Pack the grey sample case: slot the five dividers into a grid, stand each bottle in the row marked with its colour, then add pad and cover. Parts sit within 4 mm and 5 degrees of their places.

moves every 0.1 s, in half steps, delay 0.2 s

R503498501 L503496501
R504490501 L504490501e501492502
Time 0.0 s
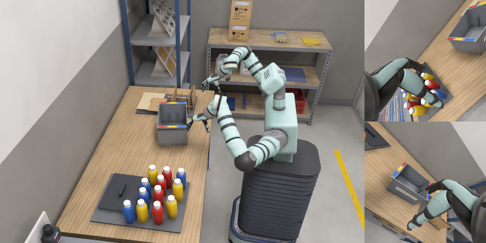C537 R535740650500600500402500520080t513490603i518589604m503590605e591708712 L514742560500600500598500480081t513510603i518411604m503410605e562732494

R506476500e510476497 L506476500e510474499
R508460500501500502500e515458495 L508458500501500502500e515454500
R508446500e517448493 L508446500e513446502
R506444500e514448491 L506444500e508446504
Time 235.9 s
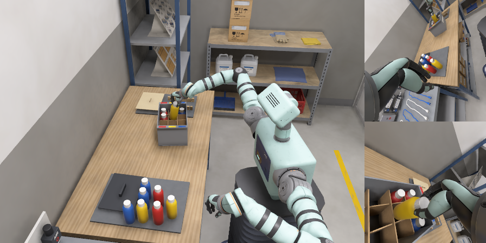C537 R479770658491599513434484574025t513516604i518553605m503554605e572711644 L526741434495600504561506421012t512473605i517448605m504449606e602719381

R479550525483500486500
R488554516488500489500
R496556508494500495500e471516494
R501552502497500499500e480514496
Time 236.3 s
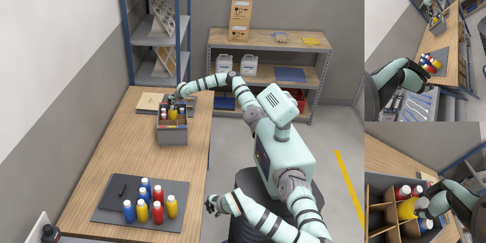C537 R476783663501600502433499575025t513516604i518553605m503554605e564718643 L525741435495600503561506421012t512473605i517448605m504449606e602719381

R502544499
R504534499
R504520499
R501508497
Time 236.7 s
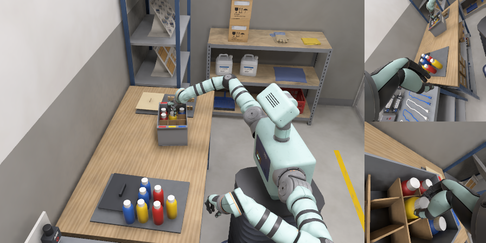C537 R475792663501600501433500575025t513516604i518553605m503554605e561721642 L526741435495600503561506421012t512473605i517448605m504449606e602719381

hold
R504496499
hold
hold
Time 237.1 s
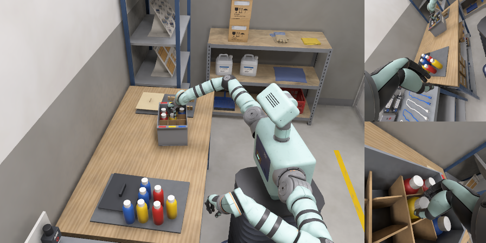C537 R475793663501600501433500575025t513516604i518553605m503554605e560721642 L526741435495600503561506421012t512473605i517448605m504449606e602719381

R502496499
Rt501508498i500494498m500498499
Rt499500500i500499500m500499500
Rt500499500i500501500m500501500
Rt500499500i500502500m500502500
Rt500499500i500502500m500503500
Rt500498500i500503500m500503500
Rt500497500i500503500m500503500
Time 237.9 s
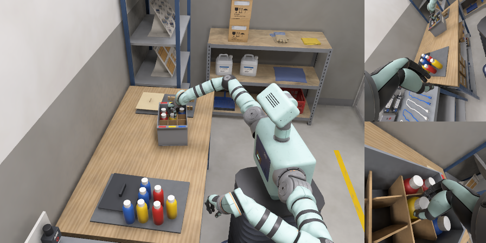C537 R475793663501600501433500575031t513513604i518557605m503557606e560721642 L526741435495600504561506421012t512473605i517448605m504449606e602719381

Rt500499500
Rt500502500i500505500m500505500
Rt500504500
Rt500504500
hold
Rt500502500
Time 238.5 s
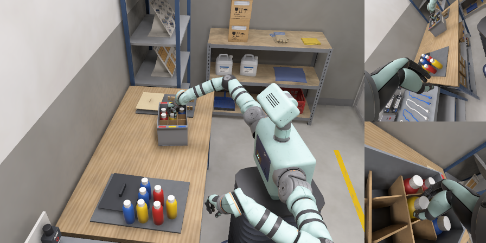C537 R475793663501600501433500575035t513514605i518562605m503562606e560721642 L526741435495600503561506421012t512473605i517448605m504449606e602719381

Rt500502500
hold
R502488499
R502470499
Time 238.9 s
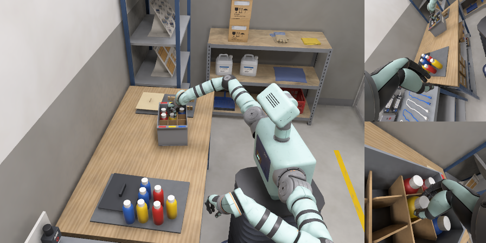C537 R475793663501600501433500575034t513516605i518562605m503563606e560721642 L526741435495600504561506421012t512473605i517448605m504449606e602719381

R502450499
R502430499t500501500
R501422489500498500500t500495500i500505500m500505500
R497422470500496500500
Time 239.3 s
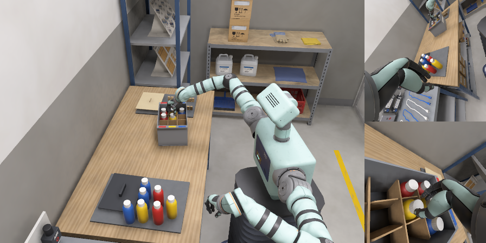C537 R475784663501600502433500575033t513517605i518562605m503563606e563718643 L526741435495600503561506421012t512473605i517448605m504449606e602719381

R491442444500490500500
R484472415500486500500
R481492399500484500500
R480496393500482500500t500499500
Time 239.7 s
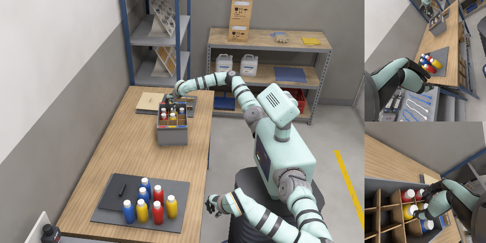C537 R472772648501600502427499569042t513512605i518567605m503567606e563715642 L526741434495600503561506421012t512473605i517448605m504449606e602719381

R480498395498480501500
R482498395497480499500
R482496393497482499500e457508482
R482496393498482501500e454508479
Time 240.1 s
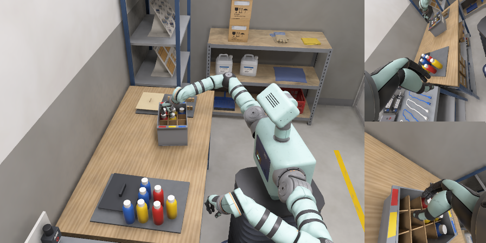C537 R468772628501600502419500559043t513511605i518567605m503568606e557718640 L526741434495600503561506421012t512473605i517448605m504449606e602719381

R480498395500480500500e451512475
R480498395500480500500e449510472
R482498395498482501500
R482498395498482501500
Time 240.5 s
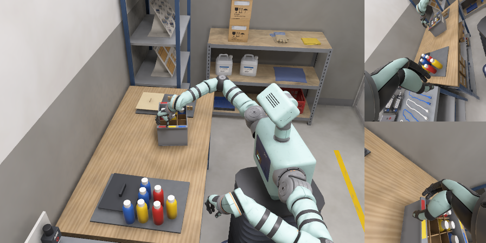C537 R463772602500600502411500545043t513511605i518567605m503568606e546719635 L526741434495600503561506421012t512473605i517448605m504449606e602719381

R480496395498482501500
R480496395498482501500
R482498395500480500500
R482498395500480500500
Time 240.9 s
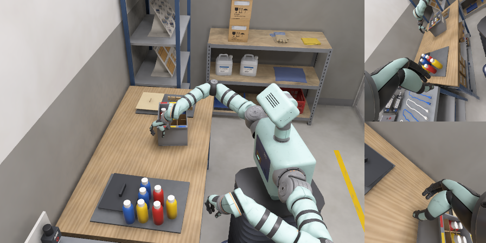C537 R458772578501600501405500533043t513511605i518567605m503568606e534722626 L526741434495600503561506421012t512473605i517448605m504449606e602719381

R482496395498482501500
R481496397499482503500
R481498397499482503500
R482496395498482501500
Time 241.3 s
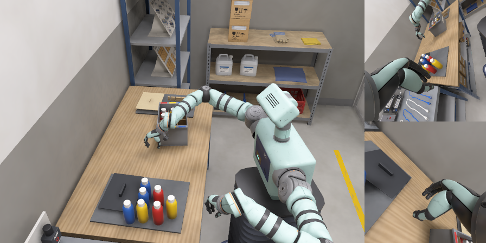C537 R453772555500600501402500519043t513511605i518567605m503568606e523725612 L526741434495600503561506421012t512473605i517448605m504449606e602719381

R483496396498480501500
R481496397499480503500
R483508403499482503500e473514418
R484528413498484501500e481520424
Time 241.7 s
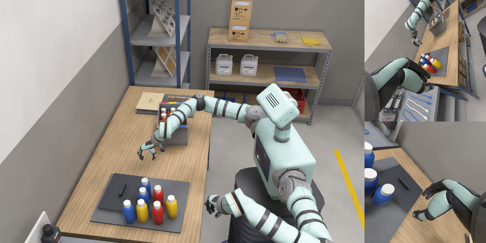C537 R449772534501600501400500506043t513511605i518567605m503568606e515727595 L526741434495600503561506421012t512473605i517448605m504449606e602719381

R489540436498488501500
R494544468
R500534494499498503500
R501514504
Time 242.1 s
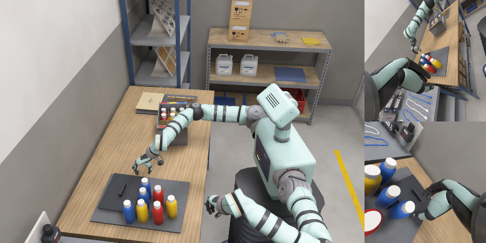C537 R446780519501600501400501498043t513511605i518567605m503568606e512732583 L525741434495600504561506421012t512473605i517448605m504449606e602719381

hold
hold
hold
hold
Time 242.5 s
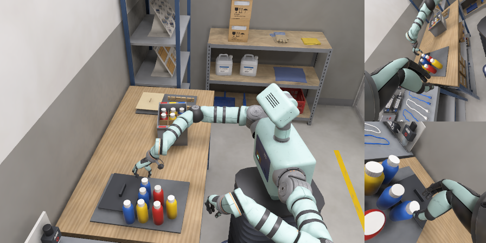C537 R446782520500600500400500497043t513511605i518567605m503568606e512734583 L526741434495600504561506421012t512473605i517448605m504449606e602719381

hold
R502498506
R502498508
hold
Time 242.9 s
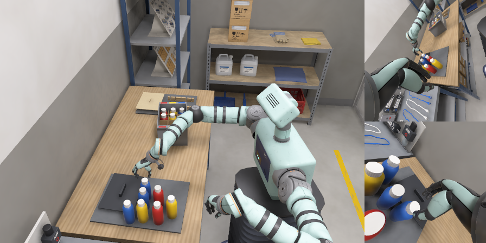C537 R446783520500600500400500497043t513511605i518567605m503568606e512734583 L526741434495600504561506421012t512473605i517448605m504449606e602719381

hold
hold
R503508501
R503522501
R501528504498500501500
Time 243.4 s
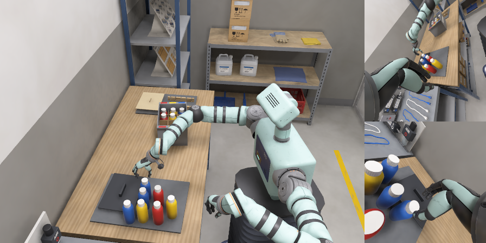C537 R446783520500600500400500497043t513511605i518567605m503568606e512734583 L526741434495600504561506421012t512473605i517448605m504449606e602719381

R501530504
R503528503
R503524501
R503514501
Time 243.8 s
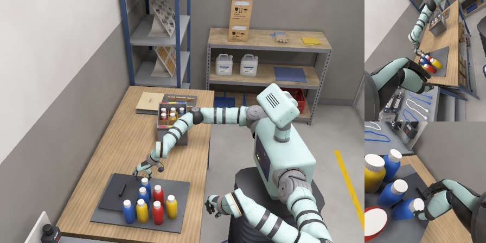C537 R446790520500600500400500497043t513511605i518567605m503568606e512738583 L526741434495600504561506421012t512473605i517448605m504449606e602719381

hold
hold
R503496503t500503500i500497500m500497500
Rt500505500i500495500m500494500
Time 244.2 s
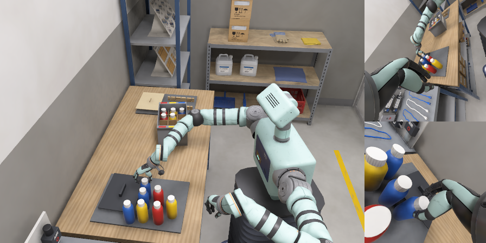C537 R446793520500600500400500497043t513511605i518567605m503568606e512739583 L526741434495600504561506421012t512473605i517448605m504449606e602719381

Rt500505500i500495500
Rt500505500i500495500m500494500
Rt500499500i500494500m500494500
Ri500494500m500494500
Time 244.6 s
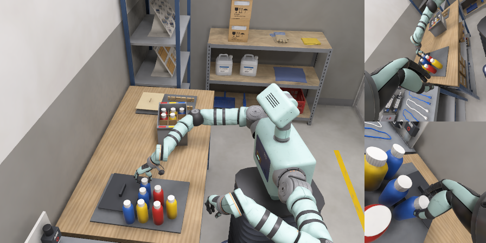C537 R446793520500600500400500497032t513516605i518561606m503560606e512739583 L526741434495600504561506421012t512473605i517448605m504449606e602719381

Rt500498500i500494500m500494500
Ri500494500m500494500
Ri500494500m500494500
Ri500499500m500494500
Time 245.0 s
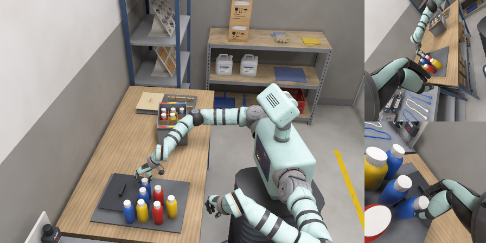C537 R446793520500600500400500497028t513513605i518554606m503553606e512739583 L526741434495600504561506421012t512473605i517448605m504449606e602719381

Rt500505499i500497499m500499499
Rt501512498i499494498m500498498
Rt501518497i499490497m500496498
Rm501495498
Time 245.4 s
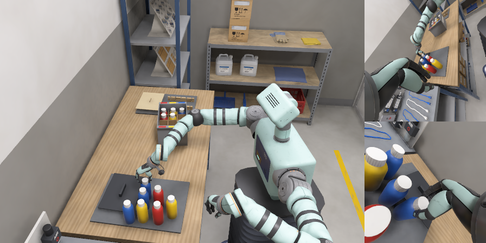C537 R446793520500600500400500497025t513514604i518553606m503552605e512739583 L526741434495600504561506421012t512473605i517448605m504449606e602719381

Rt501516497i500488496m501494498
Rt501516497
hold
hold
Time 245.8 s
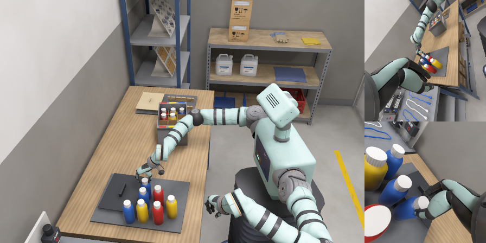C537 R446792520500600500400500497024t513515604i518553606m504552606e512739583 L526741434495600504561506421012t512473605i517448605m504449606e602719381

R503478501t501518496
R503458501m500493497
R503434503i498487496
R503414503
